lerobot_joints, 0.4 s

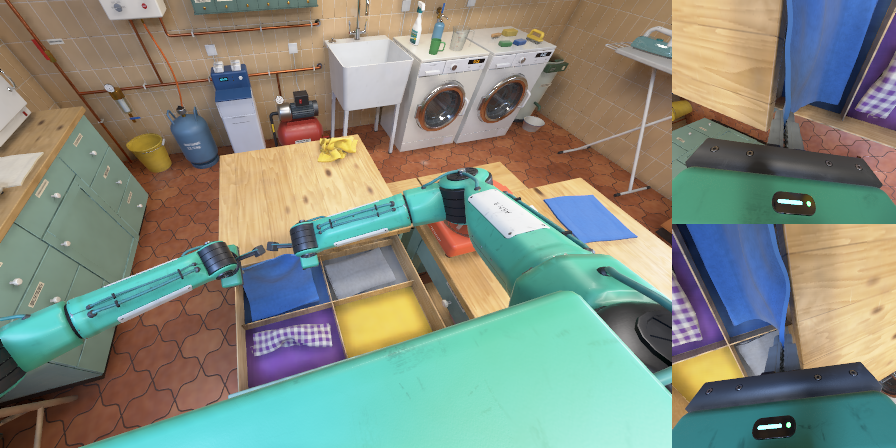R joints 66 23 -104 95 41 -68 0, 576 -54 892, 38 -1 -93, 93 -2 38, 3. L joints 53 37 -87 99 35 -67 -19, 582 160 883, 38 -1 -93, -92 2 -38, 3. Torso joints 820. Base. Camera 129 -20 1604, 60 -17 -78, -28 -96 0
{"right_j1.pos": 66.0, "right_j2.pos": 22.8, "right_j3.pos": -104.2, "right_j4.pos": 94.7, "right_j5.pos": 40.5, "right_j6.pos": -68.2, "right_j7.pos": -0.5, "right_grip.pos": 3, "left_j1.pos": 52.6, "left_j2.pos": 37.3, "left_j3.pos": -86.9, "left_j4.pos": 98.8, "left_j5.pos": 35.1, "left_j6.pos": -66.9, "left_j7.pos": -19.4, "left_grip.pos": 3, "t1.pos": 819.9, "forward.pos": 0.0, "left.pos": 0.0, "turn_left.pos": 0.0}

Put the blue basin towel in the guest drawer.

{"right_j1.pos": 62.4, "right_j2.pos": 20.9, "right_j3.pos": -107.2, "right_j4.pos": 90.1, "right_j5.pos": 28.9, "right_j6.pos": -64.5, "right_j7.pos": 5.2, "right_grip.pos": 0, "left_j1.pos": 49.1, "left_j2.pos": 35.6, "left_j3.pos": -89.1, "left_j4.pos": 93.8, "left_j5.pos": 23.8, "left_j6.pos": -59.9, "left_j7.pos": -14.1, "left_grip.pos": 0, "t1.pos": 818.8, "forward.pos": -0.1, "left.pos": -0.1, "turn_left.pos": 0.0}
